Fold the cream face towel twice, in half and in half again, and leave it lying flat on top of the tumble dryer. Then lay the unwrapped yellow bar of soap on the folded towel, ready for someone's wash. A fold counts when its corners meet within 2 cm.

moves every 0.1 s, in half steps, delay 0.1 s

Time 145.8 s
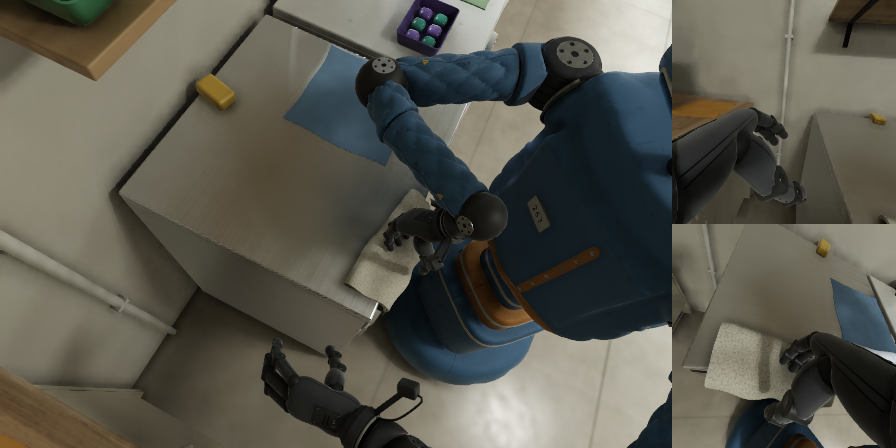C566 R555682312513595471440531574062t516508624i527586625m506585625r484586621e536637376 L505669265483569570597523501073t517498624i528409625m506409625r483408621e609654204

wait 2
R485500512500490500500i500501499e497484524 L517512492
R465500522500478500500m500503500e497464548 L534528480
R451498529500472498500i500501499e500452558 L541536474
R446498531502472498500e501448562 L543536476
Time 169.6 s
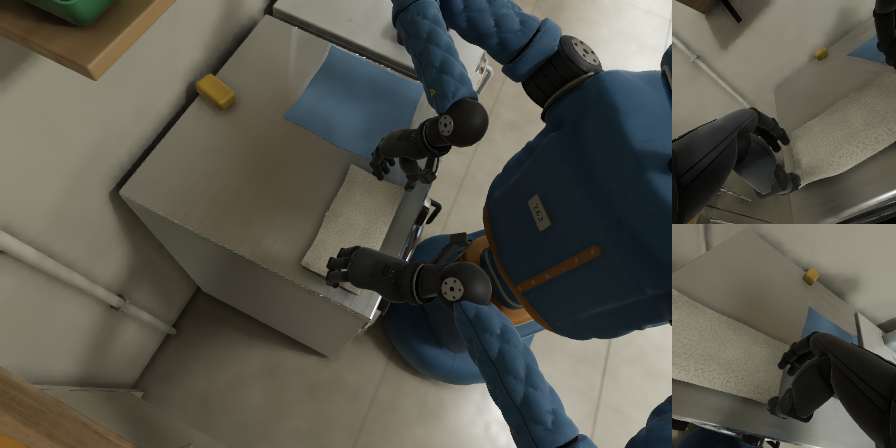C566 R547672349517598486422522559043t517517624i526577625m506576624r485577621e546611417 L527672298484598509592518466043t517483623i526423624m506423624r485423621e594623214

R444488514506472515500 L491490451522494498500
R440488516506472515500 L490490447522494498500
R442488516508472515500 L488488444523494496500
R448488515508472517500 L488492440523494496500
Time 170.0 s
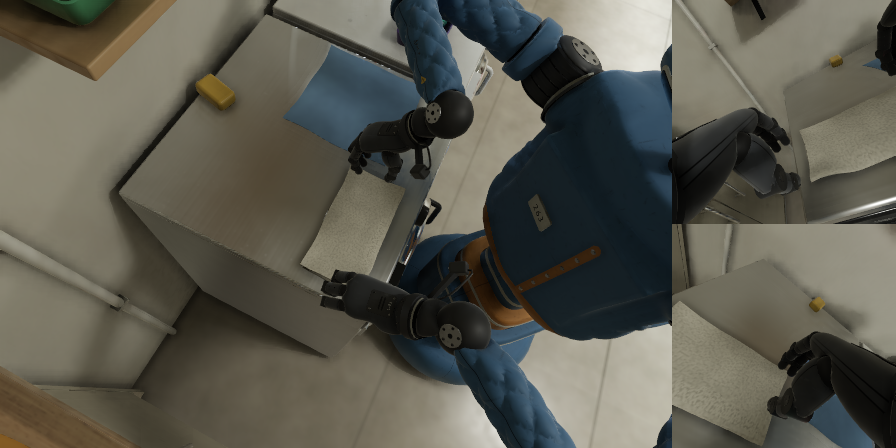C566 R534670353510599494410511542043t517517624i526577625m506577624r485577621e549612423 L525670287485596524594522473043t517483623i526423624m506423624r485423621e603627204

R456490513506470517500 L490498439522494498500
R471494509505454513500e526510539 L494504439524494499500
R490496503501426506500e545518567 L496510439524494499500
R500496500500408502500e558530579 L498516443520494498500
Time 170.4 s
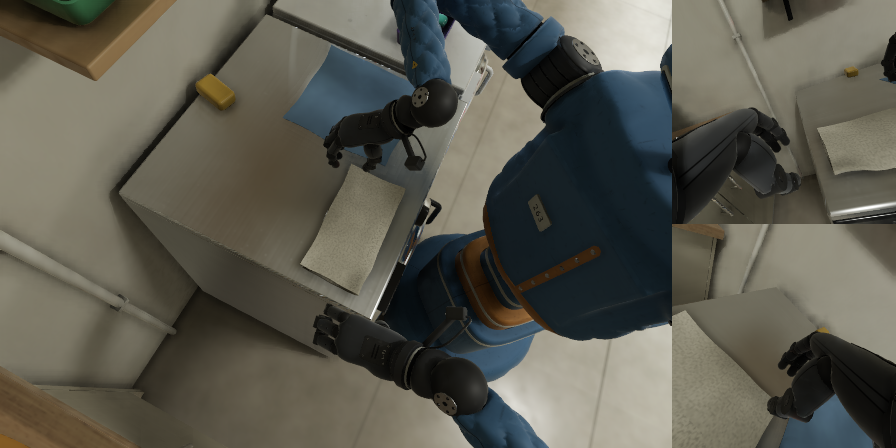C566 R525669355501600500401501512043t517517624i526577625m506577624r485577621e556615433 L522671275485590540595524481043t517483623i526423624m506423624r485423621e612632197

R504496502500406500500 L499520450520494498500
R504498502498410500500 L501524454520494498500
R502498500498416500500 L502526458518494498500
R502496498498422500500 L504526462516496498500
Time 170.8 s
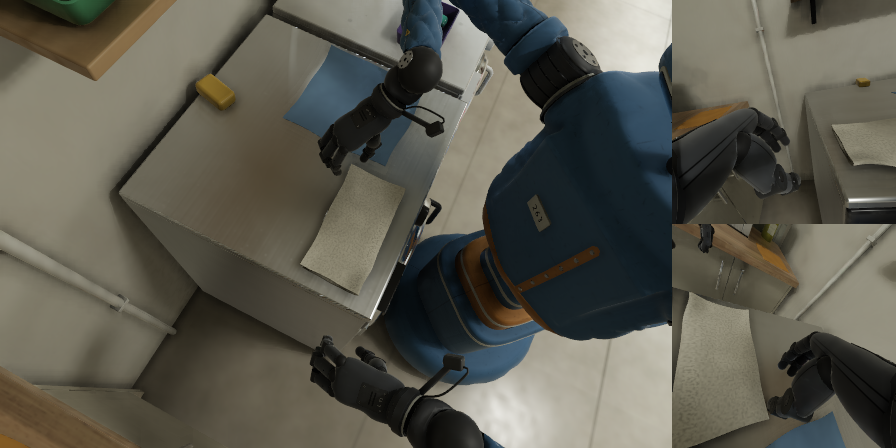C566 R525669355500600501416501446043t517517624i526577625m506577624r485577621e567622445 L522676264485583553596525489043t517483623i526423624m506423624r485423621e619637193

R512500499498434500500 L504526464518496498500
R532508501496454502500 L504528462520494498500
R544512503496468502500 L506526464521494496500
R546512505498472502500 L507522471523494496500
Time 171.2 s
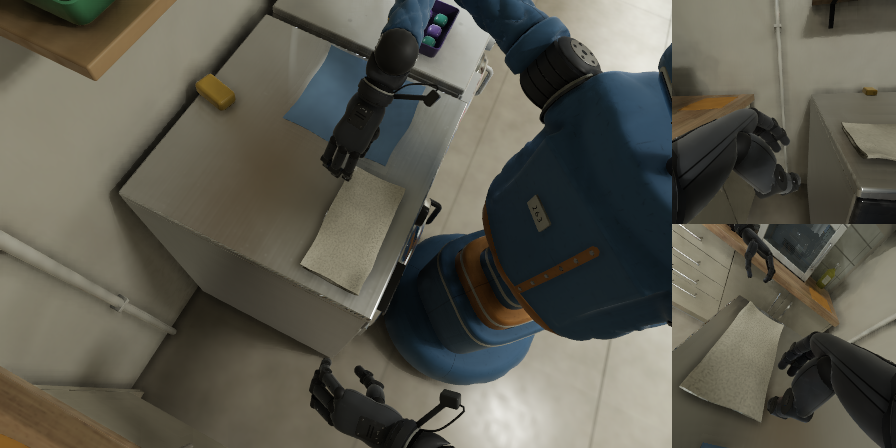C566 R528670355500600499444499417043t517517624i526577625m506577624r485577621e570624448 L522681257484577562597524495043t517483623i526423624m506423624r485423621e622642192

R534508504498478502500 L504514480518496498500
R518504502 L503506490
hold
hold
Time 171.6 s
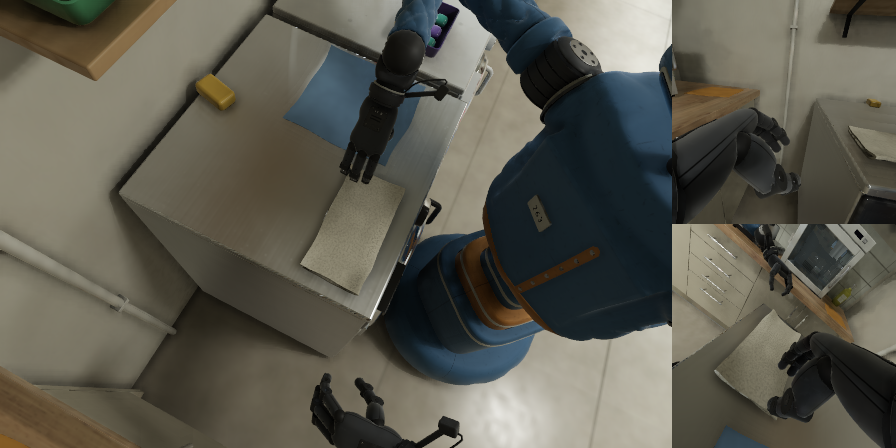C566 R535673356499600498457497410043t517517624i526577625m506577624r485577621e574626451 L523685253484569571598522501043t517483623i526423624m506423624r485423621e626649191

hold
hold
L502496502
L500496504
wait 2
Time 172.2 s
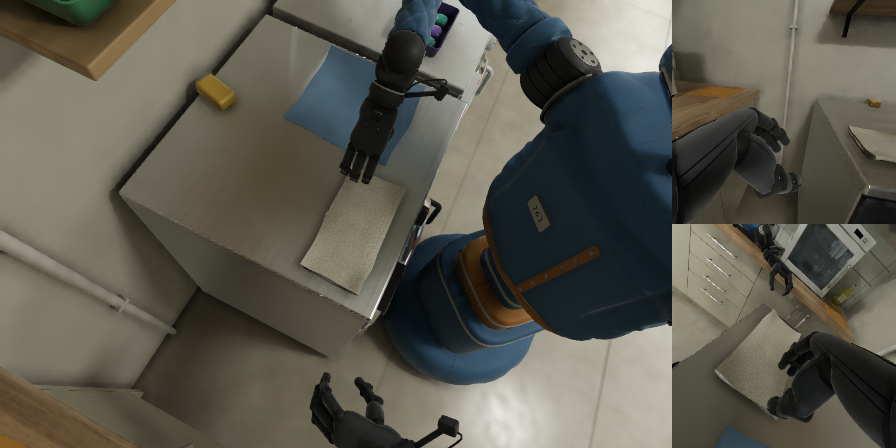C566 R535673356499600498457497410043t517517624i526577625m506577624r485577621e574626451 L522684253484569570598522501043t517483623i526423624m506423624r485423621e626649191

hold
R509512487
R515528473500498500500
R515540471e472494481
R512542479
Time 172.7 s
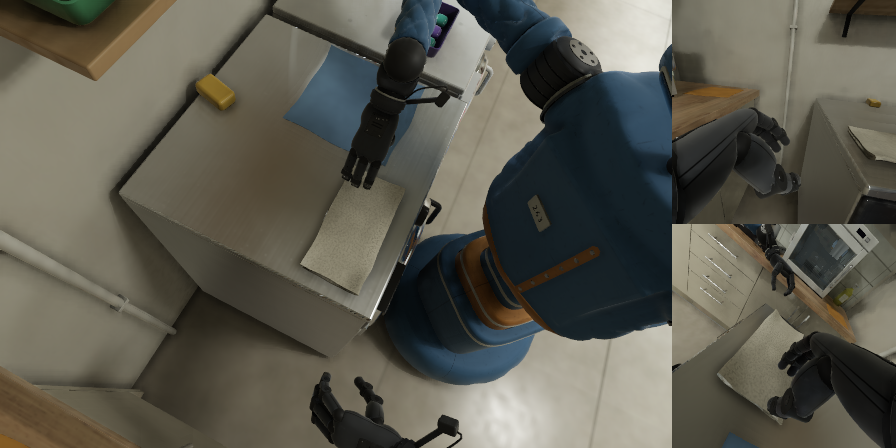C566 R536677352499600498458498409043t517517624i526577625m506577624r485577621e571626449 L522684253484569570598522501043t517483623i526423624m506423624r485423621e626649191

R509536489
R506532497t500503500i500497500m500498500r500497500
R502516496t500506500m500499500
R500504496t500504500m500498500
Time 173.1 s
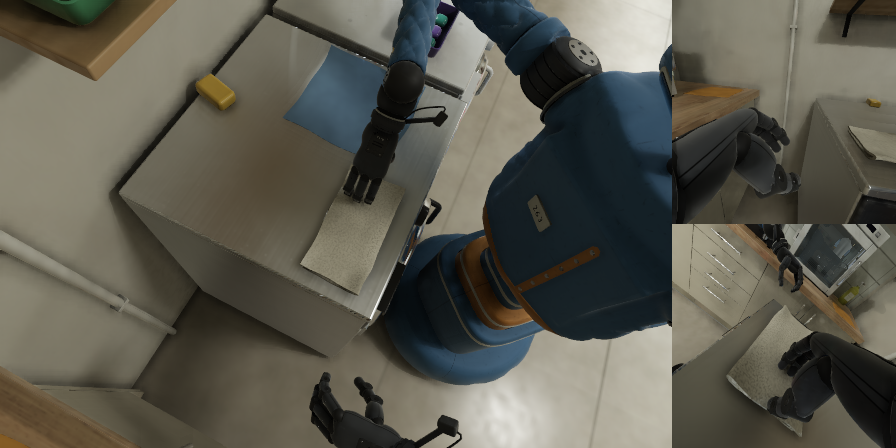C566 R537685350499600498458497409041t517518624i526576625m506576624r485576621e569627447 L522684253484569570598522501043t517483623i526423624m506423624r485423621e626648191

R498500496r500495500
R498500496t501514497i499492498m500496499r501494500
R499500494t502526493i499485497m500493499
R499500494t503532489i498481495m500491498r500497500
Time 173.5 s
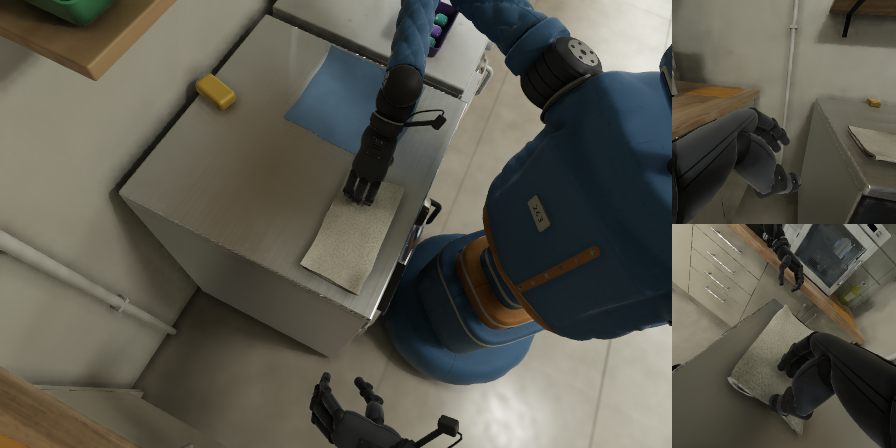C566 R537685349499600498458497409028t517526623i526571624m506572624r485570621e567627446 L522684253484569570598522501043t517483623i526423624m506423624r485423621e626649191

R498498496t503524491i499485496m500491498r500496500
R498498496t502515494i499489497m500492499r500495500
R500498496t502514494i499488497m500493499r500495500
R501498494t502515493i499487496r500496500
